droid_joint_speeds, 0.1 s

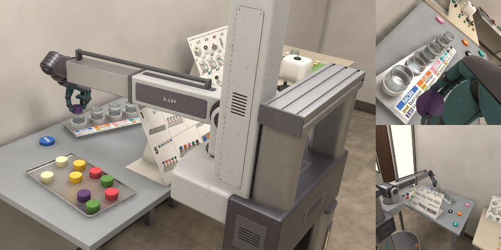R joints -5 88 253 -35 -98 104, 773 -42 137, 0 1 -100, -18 -98 -1, 34, tips 15 14 123, 24 63 123, 6 62 123, -8 28 64, -17 31 56. Torso joints 711. Base. Camera -549 1120 914, 51 -74 -44, -80 -59 6

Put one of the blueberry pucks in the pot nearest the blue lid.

[0.20, -0.05, 0.143, -0.02, 0.15, -0.13, 0.79, 0.000, 0.000, 0.000, 0.000, 0.000, 0.000, 0.000, 0.000, 0.000, 0.000, 0.000, 0.000, 0.000, 0.000, 0.000, 0.000, 0.000, 0.000, 0.00]
